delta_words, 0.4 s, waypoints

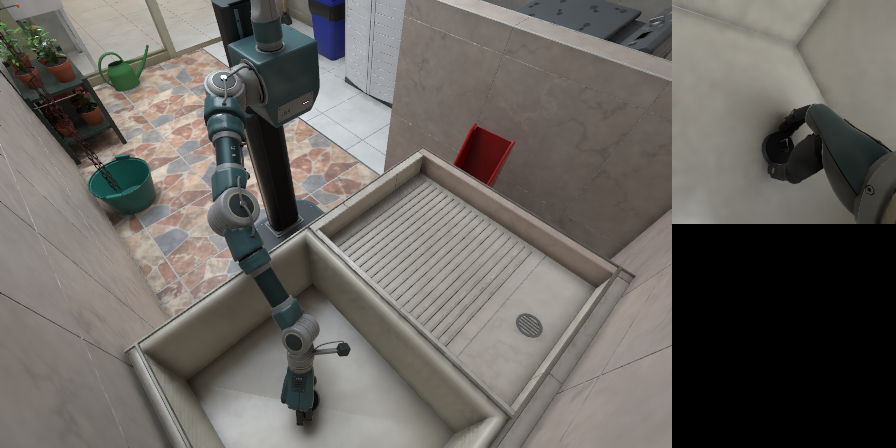R -86 968 173, 2 100 1, -11 2 -99, 54, tips 15 11 124, 24 80 125, 7 81 125, -10 43 56, -22 42 51. Camera 984, -1 79 61, 100 2 0

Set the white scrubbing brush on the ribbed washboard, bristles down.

R up 4 tipaway 0 open 10t500495500i500506500m500506500r500497506l501498508
